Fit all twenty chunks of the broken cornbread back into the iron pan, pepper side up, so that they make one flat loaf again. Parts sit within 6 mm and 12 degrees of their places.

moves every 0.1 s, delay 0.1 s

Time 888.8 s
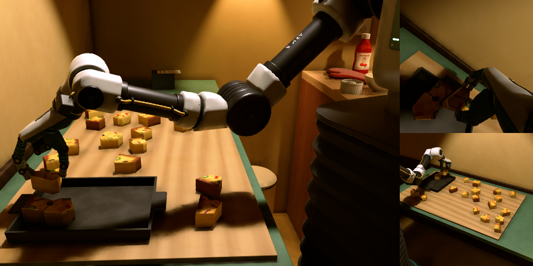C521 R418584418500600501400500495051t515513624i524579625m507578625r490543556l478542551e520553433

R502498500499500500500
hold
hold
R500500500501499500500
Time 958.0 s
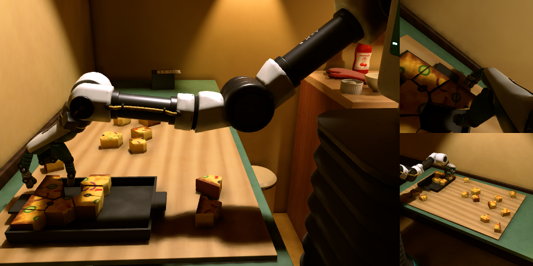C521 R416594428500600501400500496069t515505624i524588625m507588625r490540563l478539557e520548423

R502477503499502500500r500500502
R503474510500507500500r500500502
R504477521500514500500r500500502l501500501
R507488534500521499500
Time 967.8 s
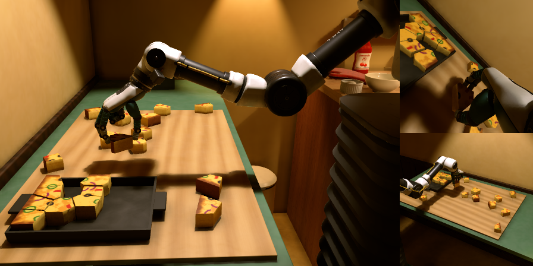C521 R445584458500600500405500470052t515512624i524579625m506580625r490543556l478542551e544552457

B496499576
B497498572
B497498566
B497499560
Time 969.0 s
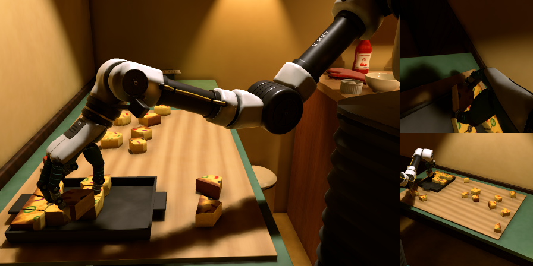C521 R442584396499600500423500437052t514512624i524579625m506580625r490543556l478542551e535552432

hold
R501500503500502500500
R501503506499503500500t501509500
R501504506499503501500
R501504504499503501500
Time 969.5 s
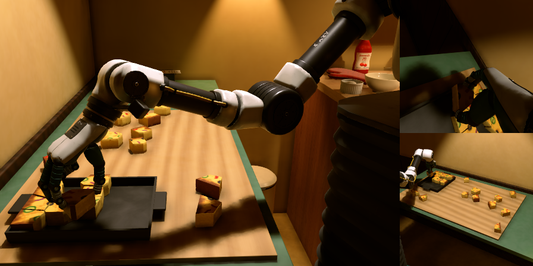C521 R442586398499600499421499439052t514512624i524579625m506580625r490543556l478542551e536554434

R501504502
R501505500
R501506500
R501506501
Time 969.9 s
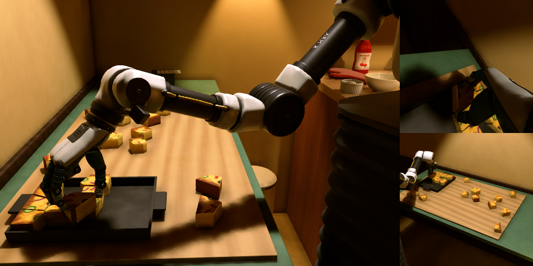C521 R442588399499600498419498441052t514512624i524579625m506580625r490543556l478542551e537554434

R501506502
R501506501
R502507500
R502507499
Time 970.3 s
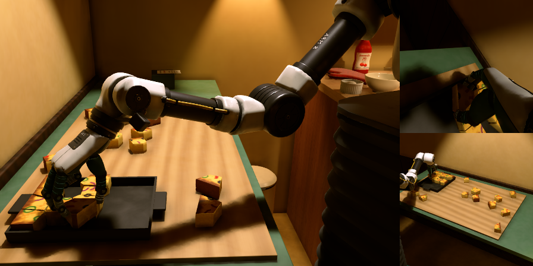C521 R442591399499600498420498441052t514512624i524579625m506580625r490543556l478542551e537555435

R501507499
R501505499
R501503499
R502501500
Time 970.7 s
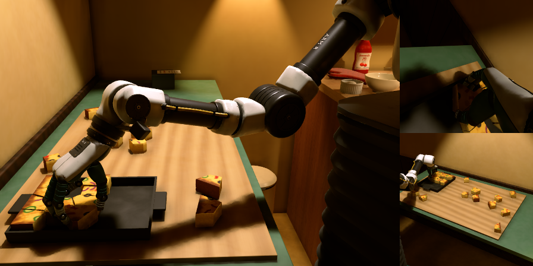C521 R442595399499600498420498441052t514512624i524579625m506580625r490543556l478542551e537555435

Rt502510499
hold
R501499499
hold
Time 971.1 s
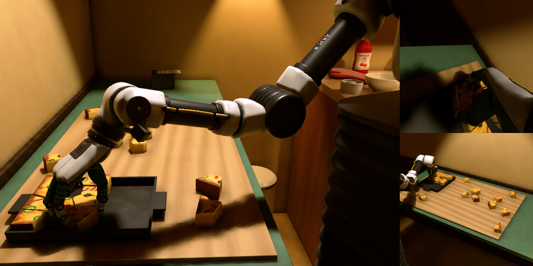C521 R442596399499600498420498441052t515512624i524579625m506580625r490543556l478542551e538555435

hold
Rt500507500i500497500m500497500
Rt500502500i500499500m500499500
Rt500499500i500501500m500501500
Rt500497500i500503500m500503500
Rt500495500i500505500m500505500
Rt500495500i500506500m500506500r500498504l500499502
Rt500497500m500504500r500499503l500498505
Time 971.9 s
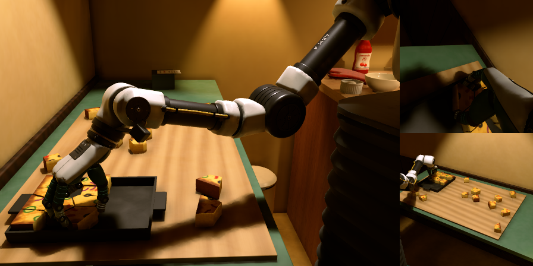C521 R442596399499600498420498441060t515508624i524583626m506584625r490543556l478542551e538555435

Rt500499500r500498507l500499504
R501496500t500501500r500500504
R501488500501500500500r500500504l501499503
R502479500501500499500r500500502
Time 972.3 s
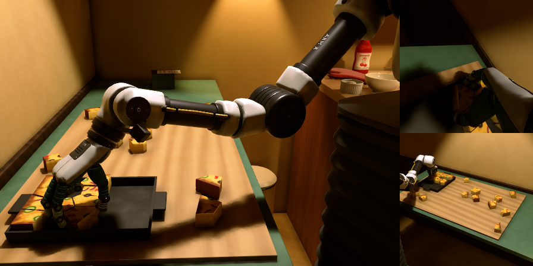C521 R442595399499600499420498441065t515507624i524586625m506586625r490541562l478540556e537555435

R508472503501499499500r500500502l501499503
R517472508501497499500r500500502
R532481517501494500500r500500502
R545492525501492500500r500499501l500500501
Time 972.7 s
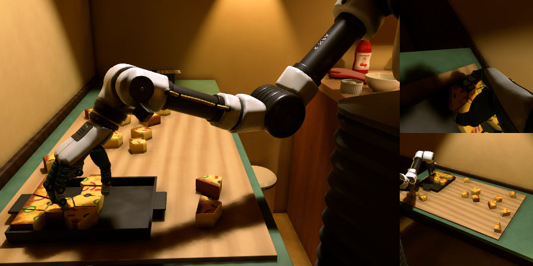C521 R445586401500600500421500439064t515507624i524586625m506586625r490541565l479539559e538556435

R553498529500491499500r500499501
R555499529500490499500
R556499530500490499500
R555499530500490499500
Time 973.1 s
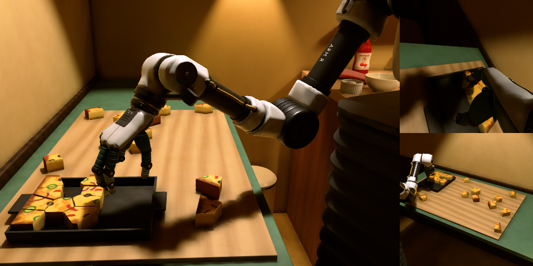C521 R465584412499600500429500430064t515507624i524586625m506586625r490540566l479539560e551567449

R555499530500490499500
R555499529500490499500
R554499529500490499500
R552500528500490499500
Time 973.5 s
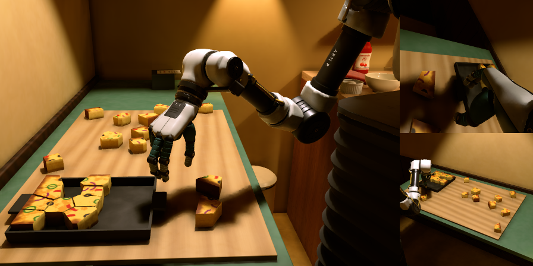C521 R491584427499600501441500419064t515507624i524586625m506586625r490540566l479539560e569570483

R541499520500492499500
R528499512499495498500
R514499504
R504500499500499499500
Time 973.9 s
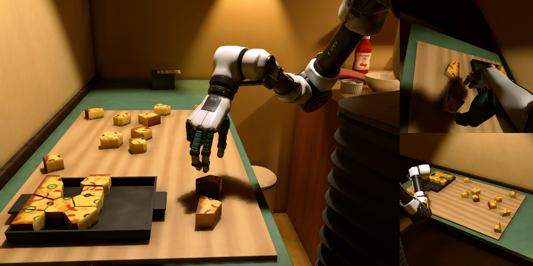C521 R505584435499600500448500414064t515507624i524586625m506586625r490540566l479539560e575560505

hold
hold
hold
hold
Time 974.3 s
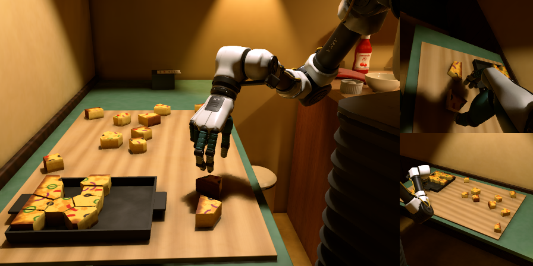C521 R506584435500600500449500414064t515507624i524586625m506586625r490540566l479539560e575558507

R499499499
R499500498
hold
hold
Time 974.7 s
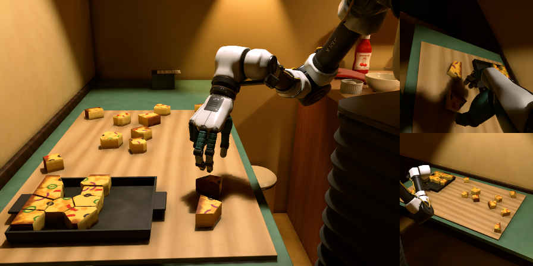C521 R506584436500600500449500414064t515507624i524586625m506586625r490540566l479539560e575558506

hold
R496503498t500502500i500499500m500499500
R494509498t500507500i500497500m500497500r500500498l500500499
R495519498t500502500i500499500m500499500r499500500l501500500
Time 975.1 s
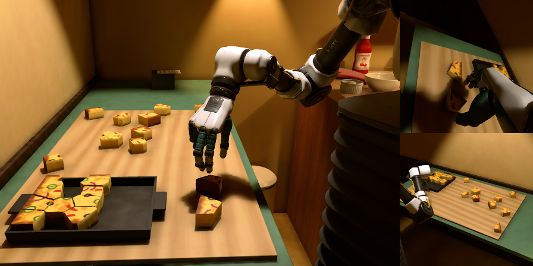C521 R506585435500600500449500414064t515507624i524586625m506586625r490540566l479539560e575559505

R498525498t500506500i500497500m500497500r500500499l500500499
R501523498t500501500i500499500m500499500r500500501l500500501
R501516499500500501500t500506500i500497500m500497500r500500499l500500499
R501508499t500498500i500499500m500499500r500500501l500500501
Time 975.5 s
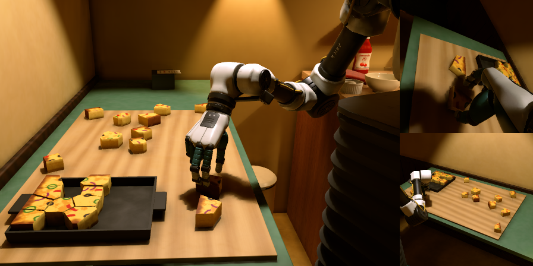C521 R504594435500600500449500414056t515513624i524583625m506584625r490540565l479539559e579565498

hold
R500499499
hold
Rt500505500i500495500m500495500
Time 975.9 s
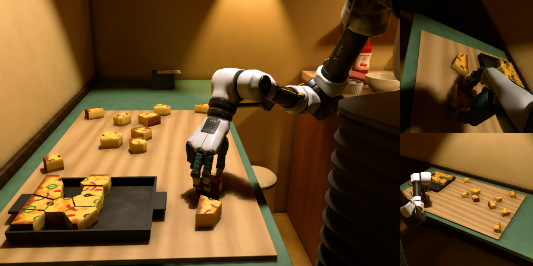C521 R504597435500600500449500414056t515511624i524582625m506582626r490540566l478539560e581566497

Rt500505500
Ri500495500m500495500
Rt500504500i500495500m500495500
Rt500504500i500495500m500495500
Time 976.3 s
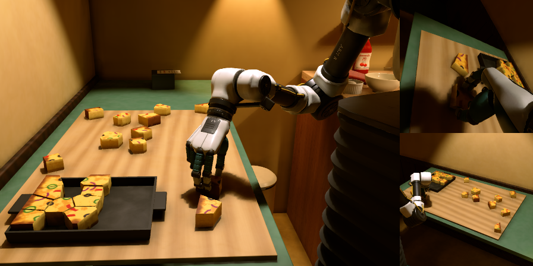C521 R504597435500600500449500414047t515516624i524577626m506577626r490540566l478539560e581565497

Rt500504500i500494500m500495500
Rt500504500i500494500m500495500
Rt500499500i500499500m500495500
Rm500494500
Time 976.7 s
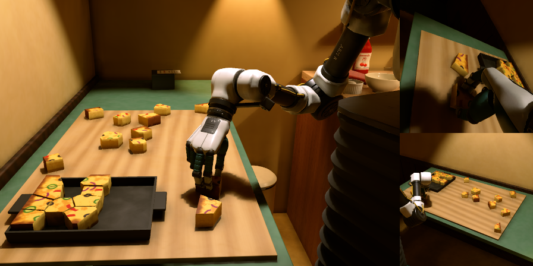C521 R504596435500600500449500414039t515518625i524572626m506572626r490540566l478539560e581565497

Rt500505499i499497499m500499499r500500499l501500499
Rt501512498i499494499m500498498r500500497l501500497
hold
R500497499m500497499r500500497l501500497
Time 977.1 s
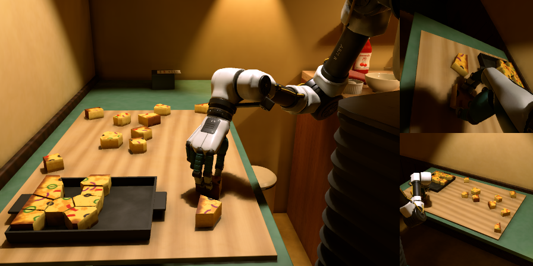C521 R504596435500600500449500414038t515519624i524572625m506571625r490540564l479539558e581565497

R500489499m500496499r500500497l501500497
R499480499
R497472500500503500500r500500497l500500498
R495470503500508499500r500500497l500500498
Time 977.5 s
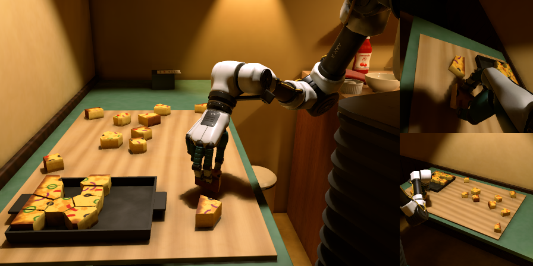C521 R504589436500600500448500415037t515519624i524572626m506571625r490540561l479539555e577562502

R489479509500517499500
R482491514500525500500r500501497l500501498
R479498516500530500500
R478499517500532500500
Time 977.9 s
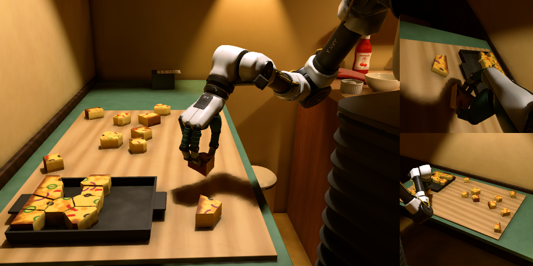C521 R498584440500600500427500432037t515519624i524572626m506571625r490540558l479540553e575559505

R477499517501533500500
R476500518501533500500t500509499i500494499r499501499l500501499
R477500518501533500500
R477499519501533500500
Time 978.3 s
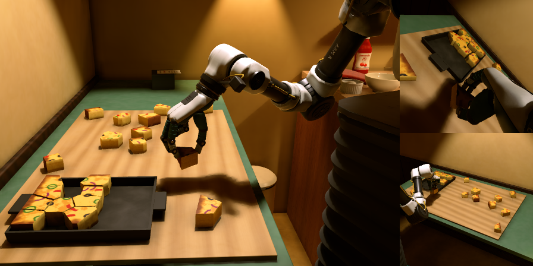C521 R488584448501600499404500473037t515519624i524572626m506571625r490541557l479540552e575565496

R477499519501533501500t501509499r500502499l500501499
R477499518501533500500
R477499518501533500500
R477499518501533500500
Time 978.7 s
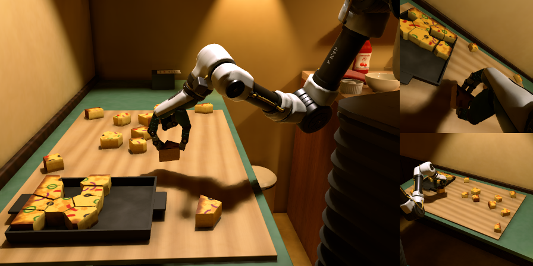C521 R477584458500600499404501528038t514519624i524571626m506571625r490543556l478542551e567570480

R478500518501533500500
R478499518501533500500
R477499518501533500500
R477498518501533500500
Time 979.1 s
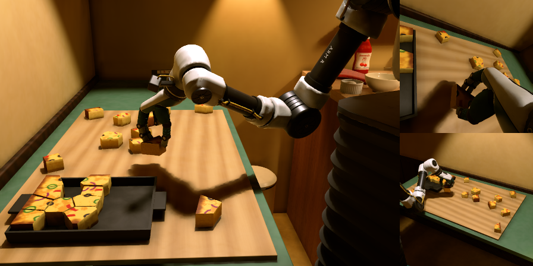C521 R467584466500600499428501569038t514519624i524571626m506571625r490543556l478542551e556568471

R478498518501533500500
R478499518501533500500
R478499519501532500500
R478498519500532500500
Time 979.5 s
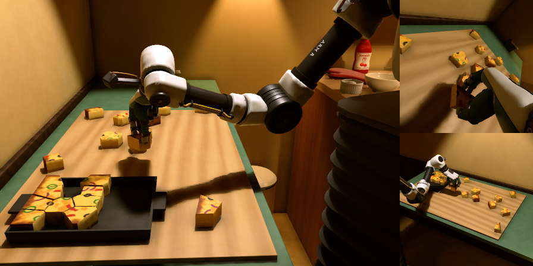C521 R458585473500600500463500593038t514519624i524571626m506571625r490543556l478542551e545563465

R480497518500531500500
R481497516501529500500
R485497513501524500500
R490498509500517500500t502510499m500497500
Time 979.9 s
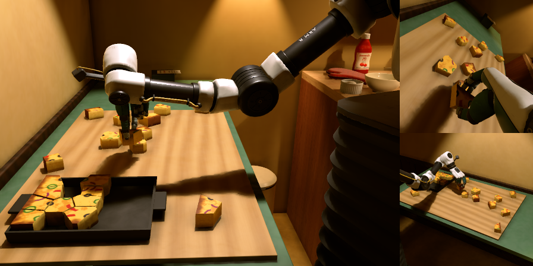C521 R449585481500600500507500600037t515519624i524571626m506571625r490543556l478542551e529551459

R496498505500509500500
hold
hold
hold
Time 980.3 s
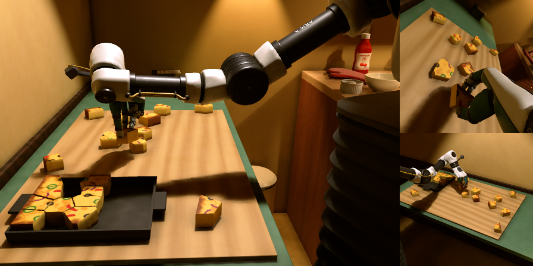C521 R447584483501600500518500598037t515519625i524572626m506571626r490543556l478542551e523543456

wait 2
R502498499
hold
R503497500
hold
